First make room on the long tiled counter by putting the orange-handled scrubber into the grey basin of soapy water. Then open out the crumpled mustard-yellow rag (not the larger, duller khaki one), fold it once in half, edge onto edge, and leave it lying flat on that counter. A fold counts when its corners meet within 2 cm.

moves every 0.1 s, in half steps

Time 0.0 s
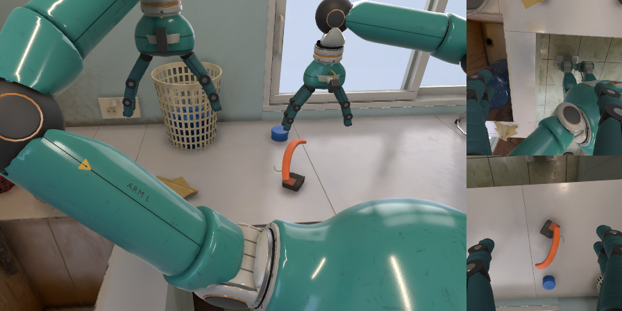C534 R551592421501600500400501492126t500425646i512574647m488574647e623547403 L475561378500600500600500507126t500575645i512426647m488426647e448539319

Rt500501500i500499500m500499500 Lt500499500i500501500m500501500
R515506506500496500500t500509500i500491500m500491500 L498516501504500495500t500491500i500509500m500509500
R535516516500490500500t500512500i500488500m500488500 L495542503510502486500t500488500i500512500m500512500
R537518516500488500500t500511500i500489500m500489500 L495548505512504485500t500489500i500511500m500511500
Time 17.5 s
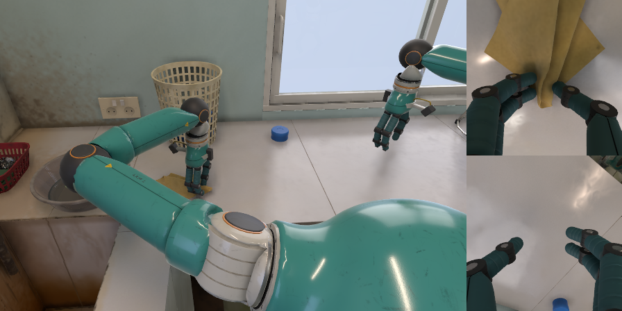C534 R610617444500600500422500437054t500464646i512535647m488535647e668568397 L482649433500600500537500593019t500519645i512483646m488482647e436591373

L594504542500504500500t500501501i500499501
L594504544500504500500m500499500
L594504544500504500500i500499501
L595506540501508498500i500499501
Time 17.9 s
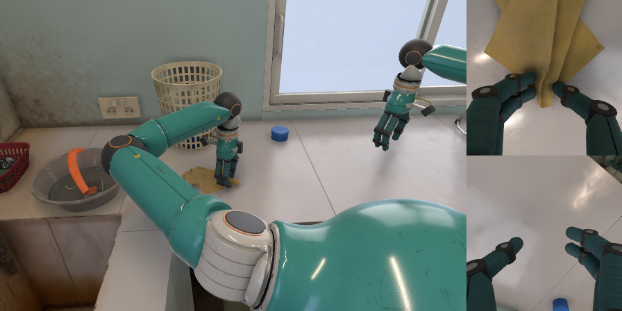C534 R610617444500600500422500437054t500464646i512535647m488535647e668567397 L502649441500600500540500592020t500519646i512482646m488482647e449595388

L596504537501512498500
L599504531500520500500
L601504526500526500500
L603504516501532498500
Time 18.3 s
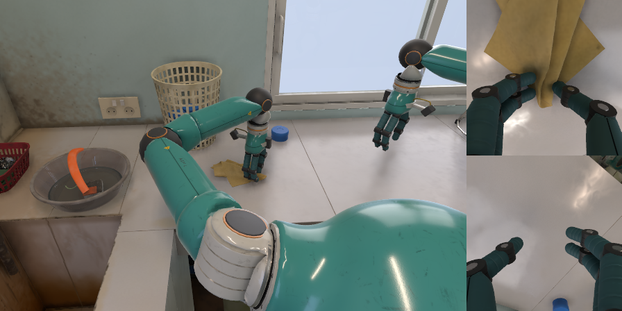C534 R610617444500600500422500437054t500464646i512535647m488535647e668568397 L520649447500600500550500587020t500519646i512482647m488482647e465597399

L602504505501534498500t500501500
L592504496500532500500
L573504491500526500500
L548504490501516498500
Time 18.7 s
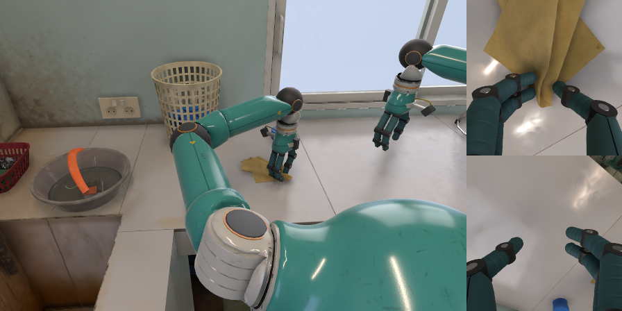C534 R610617444500600500422500437054t500464646i512535647m488535647e668568397 L542649447499600500570500572021t500519646i512482647m488482647e479597405

hold
hold
hold
L501504498500500500500
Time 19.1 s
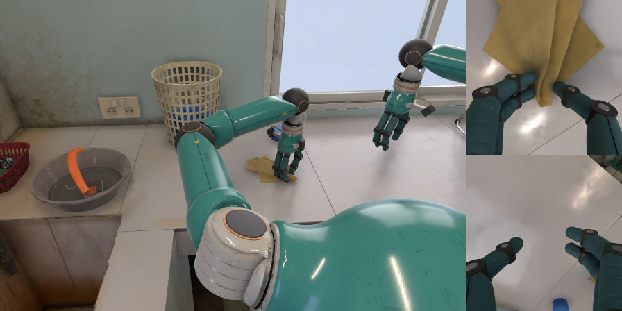C534 R610617444500600500422500437054t500464646i512535647m488535647e668568397 L544649446500600500572500570021t500520646i512482647m488482647e480597406

R486504505500498500500t500509500i500491500m500491500 L501492498i500498501
R461510514501496498500t500512500i500488500m500488500 L500472500
R434518523501494498500t500513500i500488500m500488500 L488460499i500499500
R413526530502492499500t500504499i500497499m500497499 L467466493498496501500
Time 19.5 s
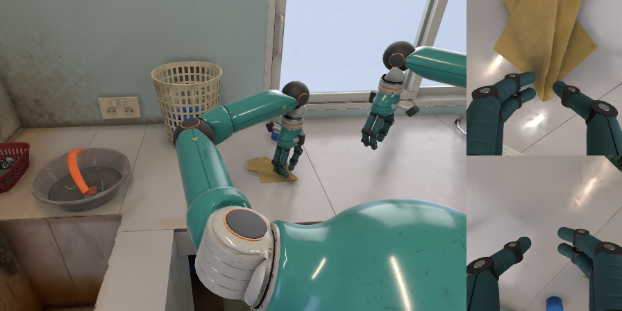C534 R600620448501600500425501434031t500476646i512524647m488524647e661568401 L542643446500600500571500570022t500520646i512480647m488482647e480595406

R404528534503490497500t500515495i500489497m500489497e418506544 L442478484495494503500
R399528535503488497500t500502500i500498500m500498500e408506541 L421492478493492504500
R399528535505490497500t500513496i500490498m500490498e403512538 L420500480492492506500
R400532533505490497500t500497502i500500501m500500501e402518531 L438504483495492505500
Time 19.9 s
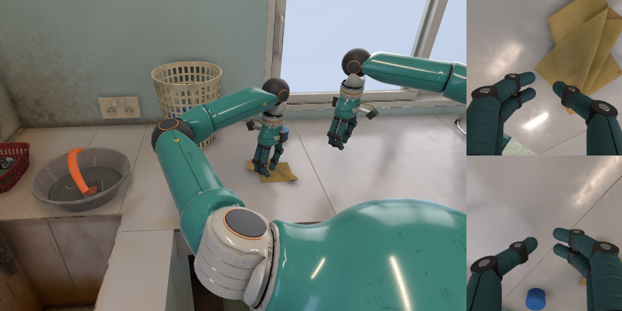C534 R578627455504600503430505429015t500485643i512517645m488517645e642570411 L527642442496600495567506574022t500520646i512481647m488482647e469593402

R402532533502490499500t500507498i500494499m500494499e398520524 L463504490
R402532533502492499500t500494502i500502501m500502501e394524517 L485498496
R404542532502494499500i500502501m500502501e394534510
R408546533e392536502
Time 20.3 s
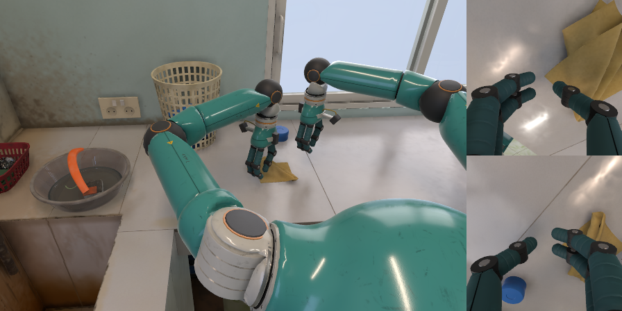C534 R557634463505600504434506425019t500481645i512518646m488518646e618576416 L524642441496600495566506575022t500520646i512481647m488482647e465593400

R420544528502498501500t500498501e400534493
R440538521e420532490
R463524515e449522490
Re478508496
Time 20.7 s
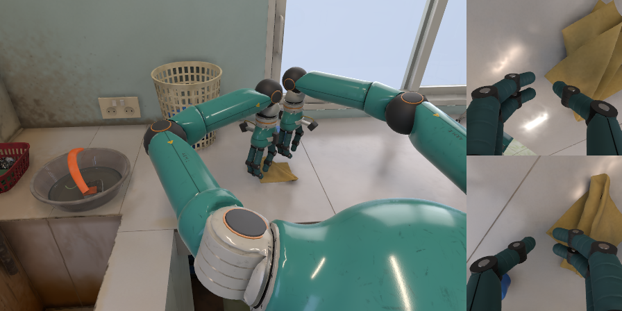C534 R546641467505600505435507425021t500480645i512519646m488519646e600583414 L524642441496600495566506575022t500520646i512481647m488482647e466593400

R498502501
hold
hold
R498508499 L499508502499498502500
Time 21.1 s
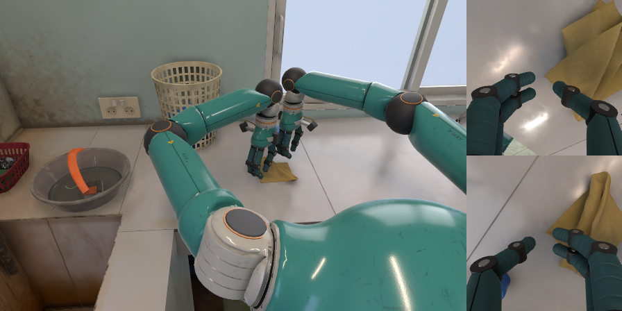C534 R546641467505600505435507425021t500480645i512519646m488519646e600583414 L524642441496600495566506575022t500520646i512481647m488482647e465593400

R493520496500498500500 L501520504
R491532494 L501530502498496499500
R495534496502498501500 L499532502500496500500
R498528499 L500526500
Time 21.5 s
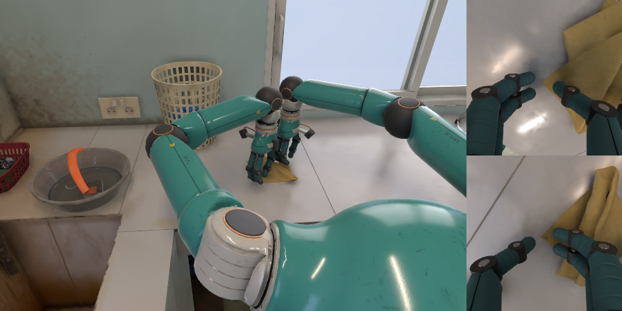C534 R545648466504600506436507424021t500480645i512519646m488519646e600586415 L524648441495600495564507577022t500520646i512481647m488482647e466595400

R500516500 L500514500
R500508500 L500508500
R500504500
R500506500 L498506499t500501500
hold
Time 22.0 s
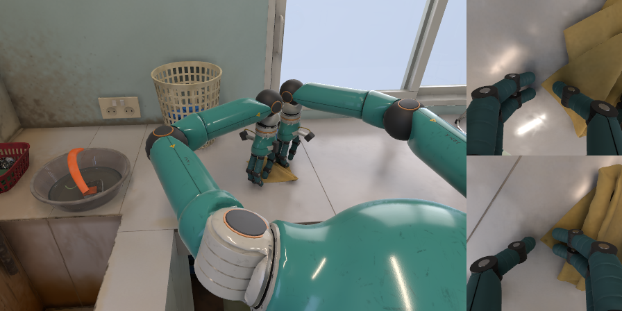C534 R545649466504600506436507424020t500480645i512518646m488518646e600587415 L524649441496600495564507577021t500519645i512481647m488482647e466596400

R508506502500504500500 L498506493498496501500
R521506506500514500500i500502501m500502501 L499506481498490501500t500502501
R537506508498524499500 L499506466498482499500
R549504509499532498500 L500504456498476499500
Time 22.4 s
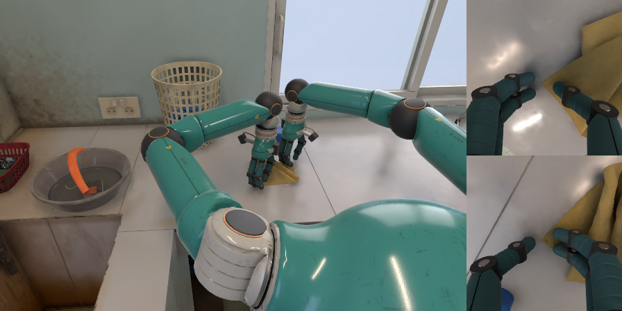C534 R550649467504600505427506432021t500480645i512519646m488519646e604587416 L524649437496600495556506582022t500520645i512481647m488482647e464596399

R553504510501536498500i500502501 L499504452498474501500
R558504510501540498500i500502501 L499504450498474501500
R557504505500540500500m500501501 L502504449498472501500
R556504499500538500500 L507504450498472499500
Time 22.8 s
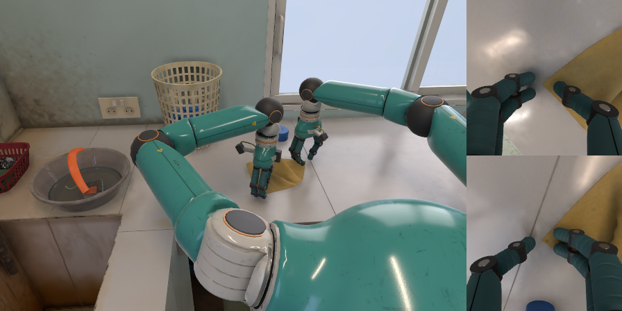C534 R561649468505600504411506455022t500480645i512520647m488520647e614586417 L524649426497600494539506592022t500521646i512481647m488482647e459597396

R555504488499538498500i500501501 L515504454498474499500
R555504480499538498500 L520504458498474501500
R555504474499538498500 L526502457498474501500
R556504470498538499500 L531502457498474501500
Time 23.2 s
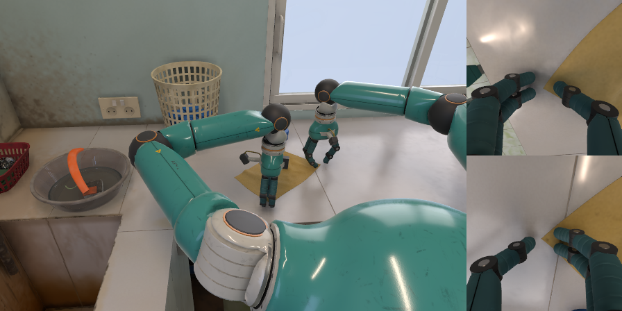C534 R572649463507600502402507481022t500480645i512520647m488520647e626585417 L528649417498600494521506598023t500521646i512481647m488482647e458597395

R557504466498536499500i500499500 L532504457498476499500
R556504461501532498500 L536504458498480499500
R552504462501528498500m500499500 L538502461498486499500t500499500
R545504465498520499500 L534502466498492499500
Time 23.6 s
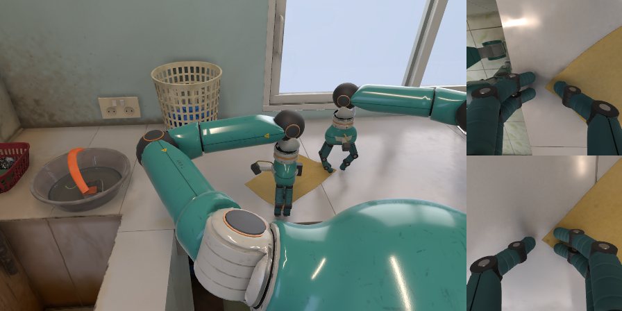C534 R583649455506600501400506503022t500480645i512520647m488520647e641583414 L535649409500600494508506599023t500521646i512481647m488482647e461597397

R532504474498514499500 L525502476t500499500
R516504488i500499500m500499499 L511502489498498501500
L503502497
R502502501499500498500 L500502500498500499500
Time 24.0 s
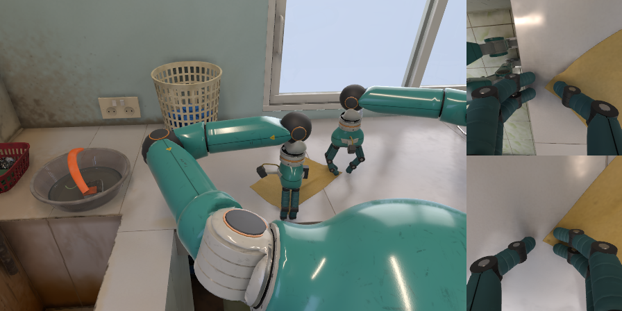C534 R585649453506600500400506507022t500480645i512520647m488519646e645583413 L538649406499600493506507600023t500521646i512481647m488482647e464598399

Ri500499500 Lt500499500
hold
R502504501
R502492501i500498499 L500492500
R502474501 L500472500
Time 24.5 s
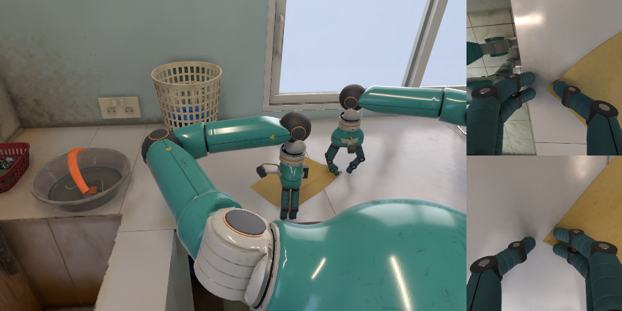C534 R586648453507600500400507507021t500480645i512519647m488519646e645582413 L538648406499600493507507599022t500520646i512481647m488482647e464597399

R493464494500494500500 L501462513500506500500
R481468485499482502500i500501500 L499466533502516499500
R468482475499470502500t500493500i500508500m500507500 L499480556502526499500t500507500i500493500m500492500
R459494468499462502500e482490503 L498492576502532499500
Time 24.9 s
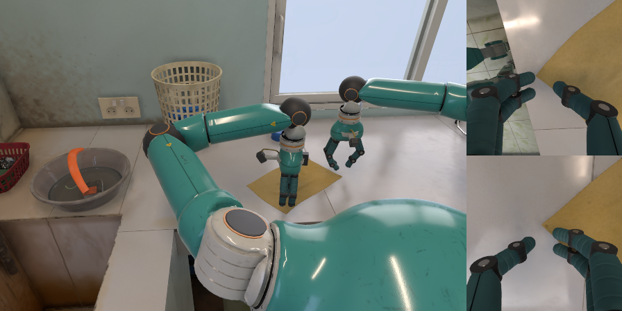C534 R582642450506600501400506495024t500479645i512520646m488520646e644580413 L538641413499600494517506598024t500521646i512479647m488480647e465594400

R454500463497458503500 L500500585502536499500m500494500
R452500462497456503500 L499502587505538497500
R452500462499456504500 L499502587505540497500
R454502463499456504500 L499502587505540497500
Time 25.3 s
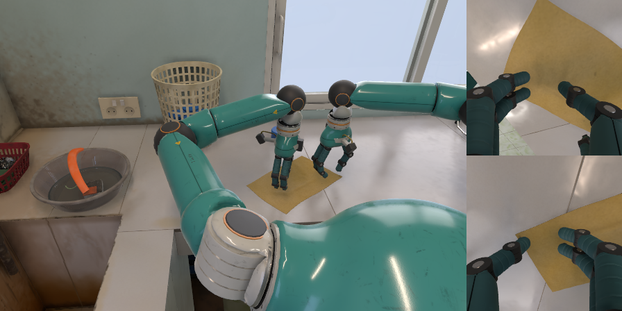C534 R572642442504600501407504463035t500473645i512526646m488525646e640579414 L538642432499600496544504590036t500527646i512474647m488474647e471595402

R454502463499456504500 L500502585505540497500
R454502465497456503500 L500502585506538500500
R459500468497462503500 L499500572506534500500
R469500475499472502500e479496502 L500500554504526499500
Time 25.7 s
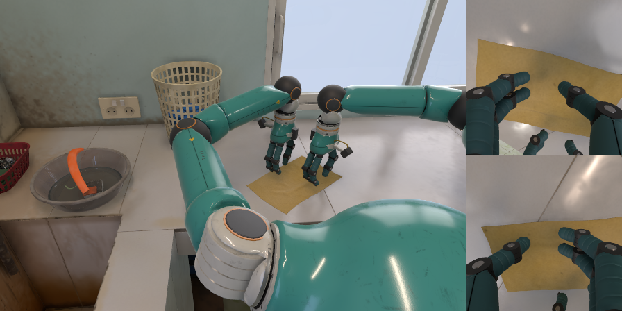C534 R562642434501600500423501436035t500473645i512526646m488526646e634581415 L538642449499600498567502574036t500527646i512474647m488474647e479594405

R483502485499484502500 L499500533502516499500
R493500494 L500500515
hold
R500500500500500500500
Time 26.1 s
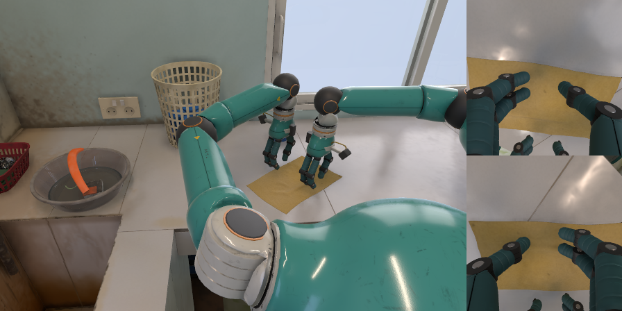C534 R560642432500600500428500431035t500473645i512526646m488526646e633580415 L538642454500600499572501569036t500527646i512474647m488474647e482594406

R500500500
R496508499500502500500 L502508499500502500500
R490522497500508500500 L507522498502508499500
R490532497500512500500 L507532498502510499500
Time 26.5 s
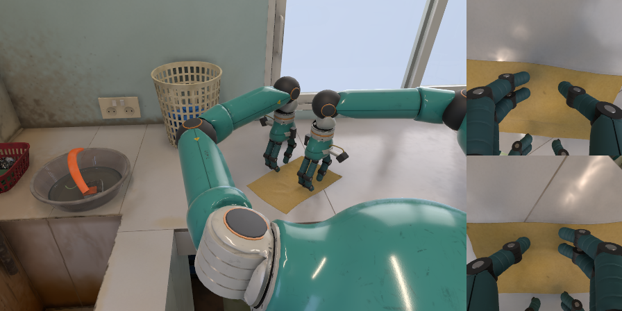C534 R559645432500600500426500432035t500473645i512526646m488526646e632581416 L539644453500600500574500568036t500527646i512474647m488474647e481595406

R492534498500510500500 L504534499500510500500
R496528499500506500500 L502530501500508500500
R498516499 L502518501
R500510500 L500510500
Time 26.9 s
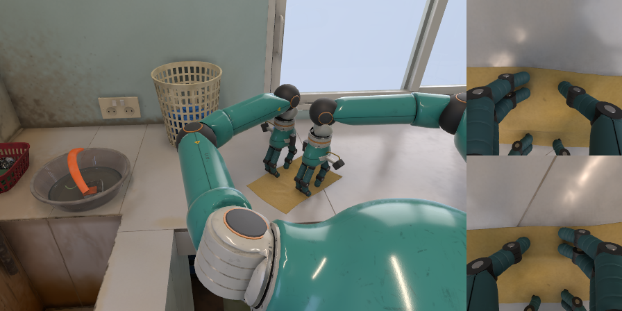C534 R558649432500600500423501436035t500473645i512525646m488525646e631584416 L540649453500600501577500564036t500527646i512474647m488474647e481597406

hold
R502510501500500500500i500501501m500501501
hold
R501508502t500504500i500497501m500496501 L500508500t500495500i500505500m500504500
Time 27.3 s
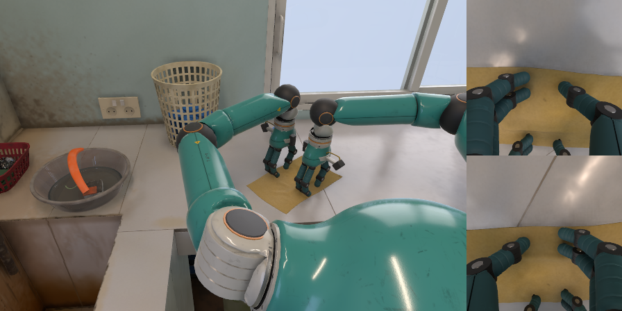C534 R558649432500600501423501436035t500473645i512525646m488525646e631584416 L540649453500600501577500563035t500527646i512474646m488475646e481597406

hold
R502508501t500504500i500496500m500495500 Lt500495500m500504500
R502508501t500504500i500496500m500495500 Lt500495500i500504500m500504500
Rt500504500i500496500m500495500 Lt500495500i500504501m500504501
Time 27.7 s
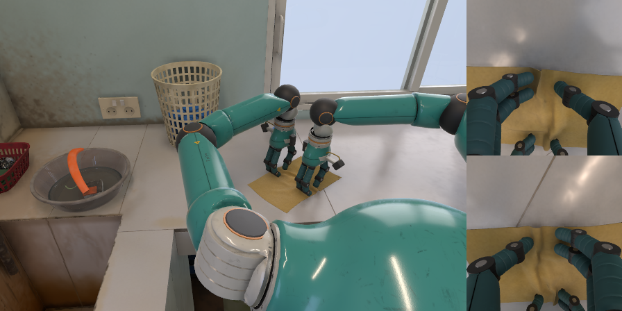C534 R557649432500600501423500436025t500478645i512521646m488519646e631584416 L540649453500600501577499563024t500520646i512479646m488480646e481598406

Rt500504500i500496500m500495500 L500506500t500495500i500504501m500504501
Rt500504500m500496500 Lt500495500i500504500m500504500
Rt500504501i500497501m500496501 Lt500495500i500505500m500505500
Ri500497501m500496501 Lt500495500i500505500m500505500
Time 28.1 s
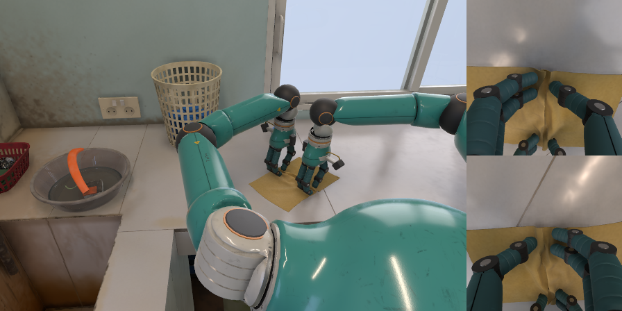C534 R557649432500600501423500436015t500483645i512517646m488514647e631584416 L540649453500600501577499563012t500514646i512485646m488485646e481598406

Rt500504500i500497500m500496500 L500508500t500495500m500504500
Rt500505500i500496500m500495500 Lt500495500i500504500m500504500
Rt500505500i500496500m500495500 Lt500495500i500504500m500504500
Rt500504500m500495500 Lt500495500m500504500
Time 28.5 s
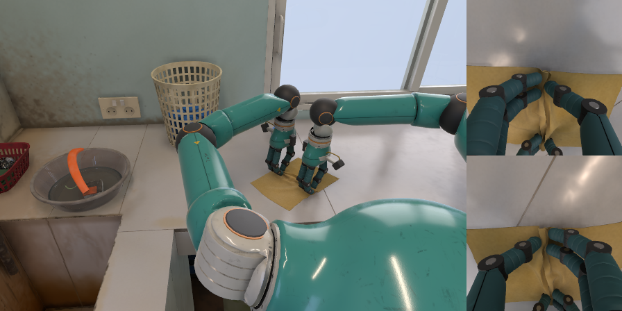C534 R557649432500600501423501436005t500488645i512513646m488509646e631584416 L540649453500600501577499563002t500508645i512490646m488490646e481598406

Rt500504500i500496500m500495500 Lt500495500i500504500m500504500
Rt500504500m500495500 Lt500495500m500504500
Rt500504500i500497500m500496500 Lt500495500i500504500m500504500
Rt500504500i500497500m500495500 L498510499i500504500m500504500
R502510501t500504500i500496501 L498510499t500500499i500505500m500505500
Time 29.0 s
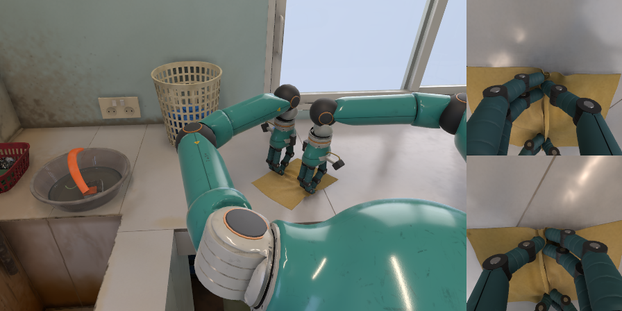C534 R557649432500600501423501436000t500492645i512509646m488505647e631584416 L540649453501600501577499563000t500505646i512492647m488492647e481598406

R502510501t500499500m500499500 L498510499t500500499i500505500m500506500
R502510501i500495500 Li500506499m500506499
Ri500494500 L499508502i500506499m500501499
R504508501i500495500 Lt500494498i500503499m500504499
Rt500501500i500499500m500499500 Lt500488494i500507496m500508496
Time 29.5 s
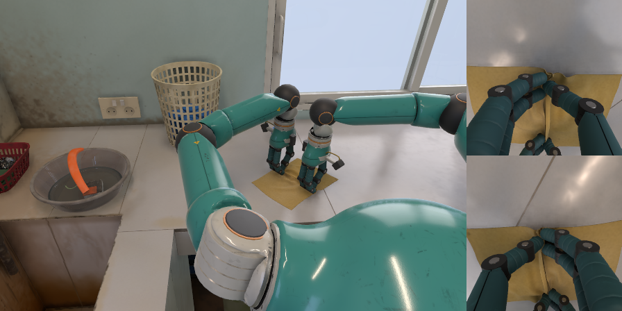C534 R557649432500600501423500436000t500491646i512503647m488504647e631584416 L540649453500600501577499563000t500507646i512495647m488496647e481597406

Rt500508497i500496498m500494498 Lt500483491i500511494m500513494
Rt500514494i500492495m500489495 Lt500482491i500513494m500514494
Rt500517492i500488494m500487494 Lm500513494
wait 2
Rm500488494
R502496501 L499496502
R504476501 L501476502498500499500
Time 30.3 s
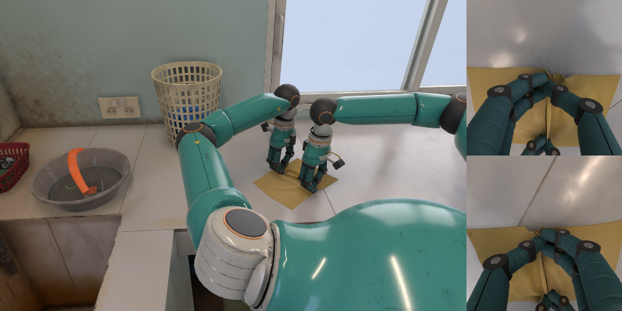C534 R558649432500600501423501436000t500492645i512504646m488503647e631584416 L540648454500600500577500563000t500506646i512495647m488497647e481597406

R505456504502500501500 L505456505499500498500
R508442502504502499500 L507442506499500496500
R511438505505502497500 L507438506500500494500
R512432508505500497500 L509432511502500492500
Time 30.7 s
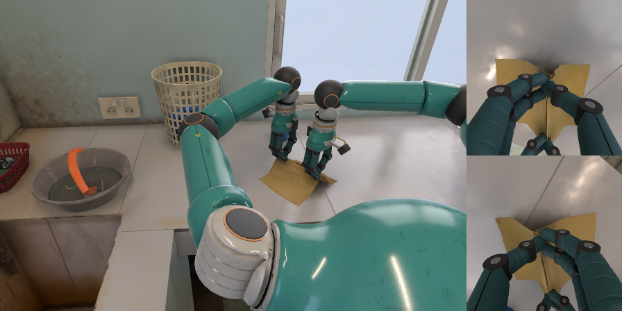C534 R560636433501600504422503437000t500492645i512504646m488503647e632578415 L541636455504600500577497563000t500506646i512495647m488497647e483592406

R514430510505498495500 L513428514502500492500
R517426513507500496500 L515424514502500492500
R516432511507500496500e504456486 L515432512502500492500
R514446508505500495500 L511446511502500492500
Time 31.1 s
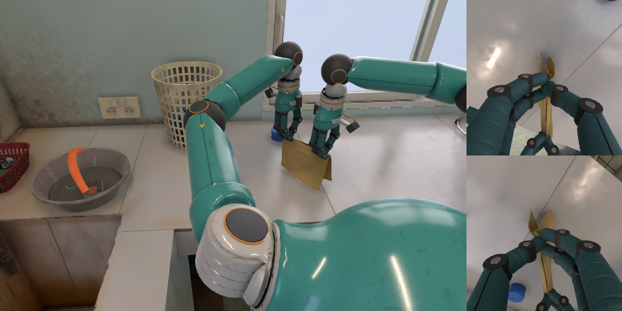C534 R563621435504600509423509437000t500492645i512504646m488503647e634570413 L545621458510600501577492563000t500506646i512495647m488497647e486584407

R509466506505500497500 L506466508
R503486503 L501486504
hold
R500500500
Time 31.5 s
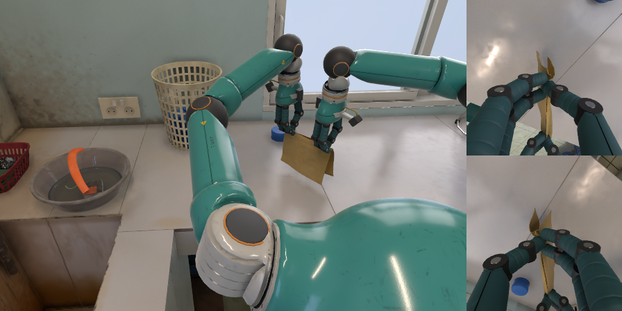C534 R564618436505599510423510437000t500492645i512504646m488503647e634567412 L545617459511599502577490563000t500506646i512495647m488497647e488582407

hold
hold
hold
hold
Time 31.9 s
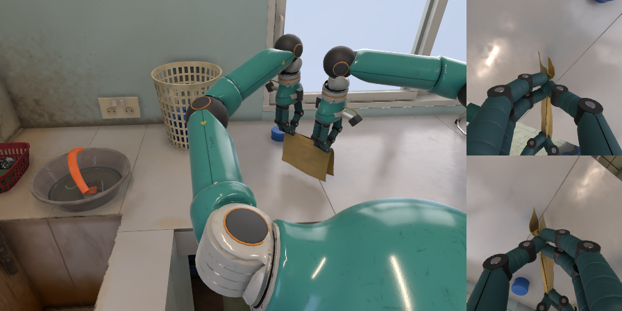C534 R564618436505599510423510437000t500492645i512504646m488503647e634567412 L545617459511599502577490563000t500506646i512495647m488497647e488582407

hold
hold
hold
hold
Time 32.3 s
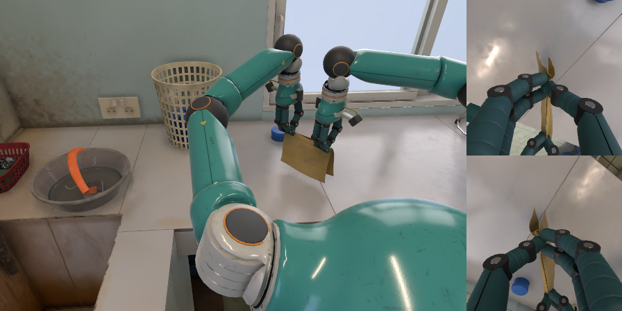C534 R564618436505599510423510437000t500492645i512504646m488503647e634567412 L545617459511599502577490563000t500506646i512495647m488497647e488582407

hold
hold
hold
hold
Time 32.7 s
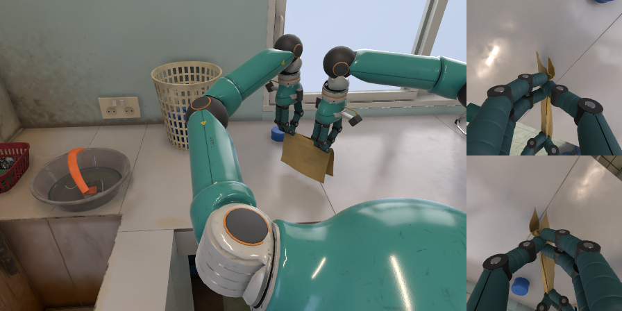C534 R564618436505599510423510437000t500492645i512504646m488503647e634567412 L545618459511599502577490563000t500506646i512495647m488497647e488582407

hold
hold
hold
hold
